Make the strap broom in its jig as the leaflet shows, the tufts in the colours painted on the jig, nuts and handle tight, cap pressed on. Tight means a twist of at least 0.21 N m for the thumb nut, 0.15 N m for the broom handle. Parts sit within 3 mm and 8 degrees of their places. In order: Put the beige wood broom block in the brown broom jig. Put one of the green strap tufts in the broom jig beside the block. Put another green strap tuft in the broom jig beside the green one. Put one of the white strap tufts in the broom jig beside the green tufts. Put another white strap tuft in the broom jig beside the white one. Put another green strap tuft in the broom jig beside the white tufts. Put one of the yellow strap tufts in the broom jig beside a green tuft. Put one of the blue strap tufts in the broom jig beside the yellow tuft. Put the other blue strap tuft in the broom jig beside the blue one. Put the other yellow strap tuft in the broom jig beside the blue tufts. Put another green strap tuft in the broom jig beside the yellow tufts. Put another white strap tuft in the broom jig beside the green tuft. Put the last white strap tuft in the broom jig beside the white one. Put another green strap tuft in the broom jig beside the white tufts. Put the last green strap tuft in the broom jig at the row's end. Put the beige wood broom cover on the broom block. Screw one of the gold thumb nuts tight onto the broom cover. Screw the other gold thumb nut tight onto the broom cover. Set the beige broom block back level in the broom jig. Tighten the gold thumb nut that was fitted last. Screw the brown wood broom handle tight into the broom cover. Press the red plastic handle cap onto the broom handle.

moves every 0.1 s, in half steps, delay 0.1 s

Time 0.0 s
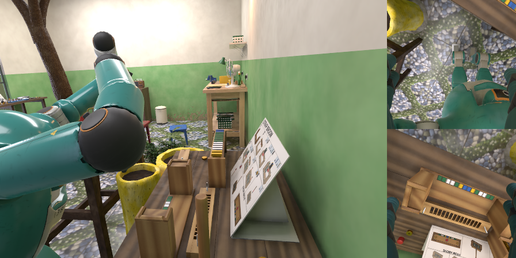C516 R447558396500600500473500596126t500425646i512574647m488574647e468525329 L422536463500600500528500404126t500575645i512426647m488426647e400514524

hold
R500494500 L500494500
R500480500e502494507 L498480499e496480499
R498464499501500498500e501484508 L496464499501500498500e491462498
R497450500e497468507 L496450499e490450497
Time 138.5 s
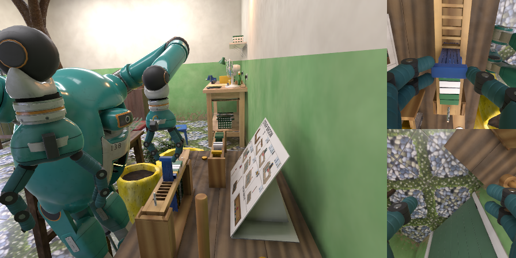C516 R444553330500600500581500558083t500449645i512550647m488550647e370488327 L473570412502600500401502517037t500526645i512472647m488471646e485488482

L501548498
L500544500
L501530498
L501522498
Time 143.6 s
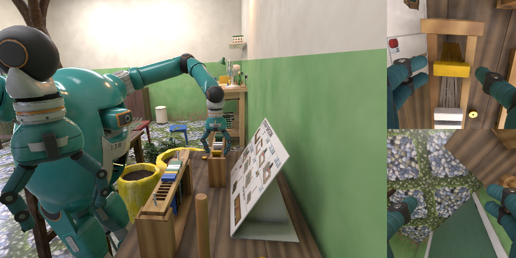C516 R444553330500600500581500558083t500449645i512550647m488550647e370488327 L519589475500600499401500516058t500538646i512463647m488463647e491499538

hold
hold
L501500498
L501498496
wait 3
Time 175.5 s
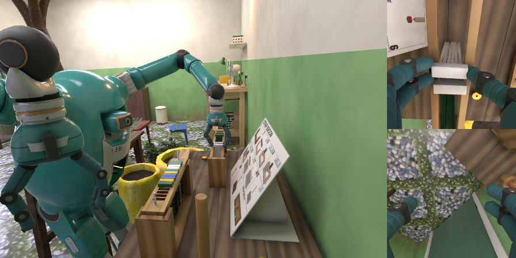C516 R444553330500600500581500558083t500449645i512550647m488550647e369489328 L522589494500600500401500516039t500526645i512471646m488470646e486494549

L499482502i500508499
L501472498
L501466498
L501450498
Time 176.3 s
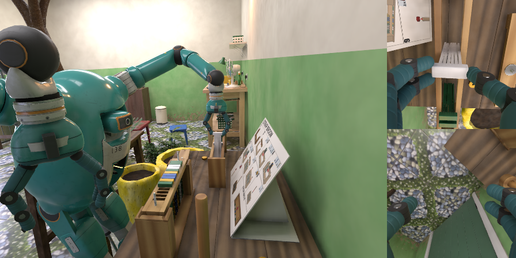C516 R444553330500600500581500558083t500449645i512550647m488550647e369489328 L522570494500600500401500516038t500526645i512471647m488472646e481486552

L498408499
L495414493
L489414478e486466489
L475436452
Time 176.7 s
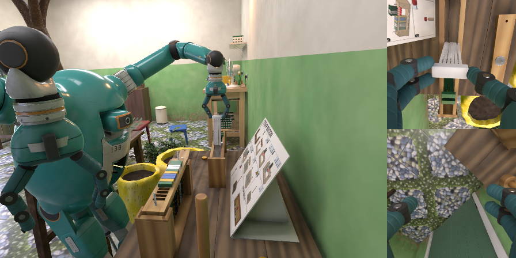C516 R444553330499600500581500558083t500449645i512550647m488550647e370489328 L521553493500600500401500516038t500526645i512471647m488472646e478482553

L462460426
L455480412
L450492409e511474442
L449498407498500499500
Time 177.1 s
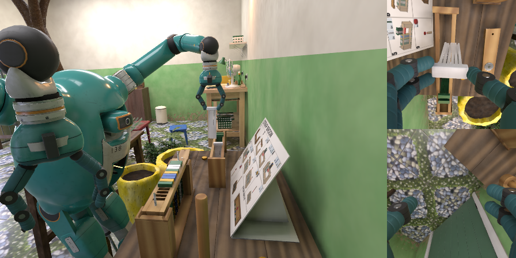C516 R444553330500600500581500558083t500449645i512550647m488550647e369489328 L513543477500600500401500516038t500526645i512471647m488472646e479474541

L449500407
L450498406e509478428
L451502407500500500500
L453500406
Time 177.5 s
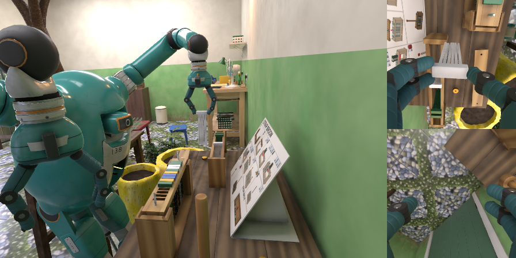C516 R444553330500600500581500558083t500449645i512550647m488550647e369489328 L502543457501600500401501516038t500526645i512471647m488472646e481470526

L453500406500500500500e502488414
L452496403
L451496402
L450500406e487496410
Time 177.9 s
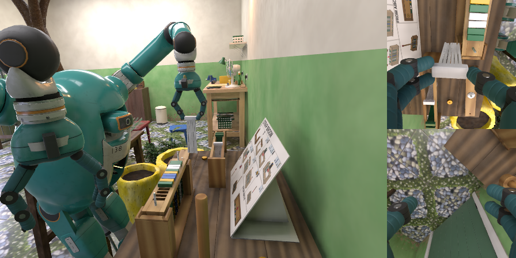C516 R444553330500600500581500558083t500449645i512550647m488550647e369489328 L492542439501600500401501516038t500526645i512471647m488472646e480468511

L450498406498500499500
L450498403
L450498403
L453500406e467508410
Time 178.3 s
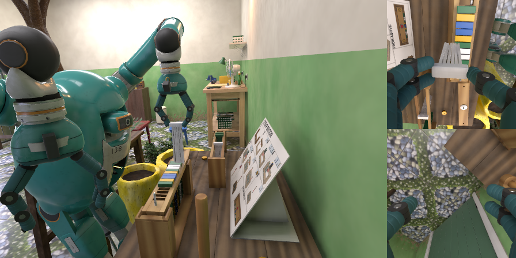C516 R444553330500600500581500558083t500449645i512550647m488550647e369489328 L480542416502600500401502516038t500526645i512471647m488472646e476469487

L456504414498500499500
L468520438
L484538466
L497536485
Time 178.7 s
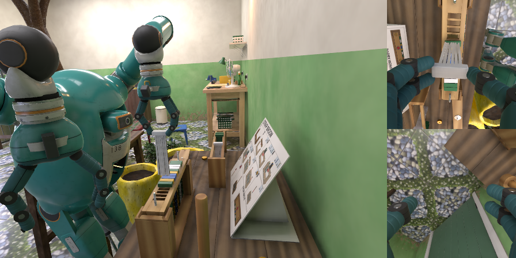C516 R444553330499600500581500558083t500449645i512550647m488550647e370489328 L471545400502600500401502516038t500526645i512471647m488472646e471472473

L501530496
L502520501
L499514502
L500506500
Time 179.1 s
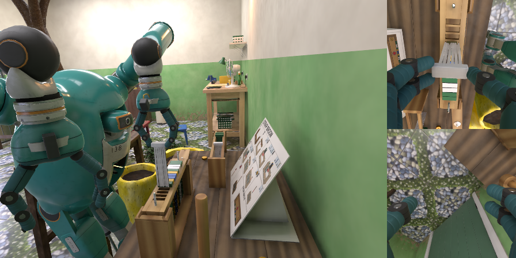C516 R444553330500600500581500558083t500449645i512550647m488550647e370489328 L471551399502600500401502516038t500526645i512471647m488472646e471474472

hold
hold
hold
L500504500501500498500
L500506500
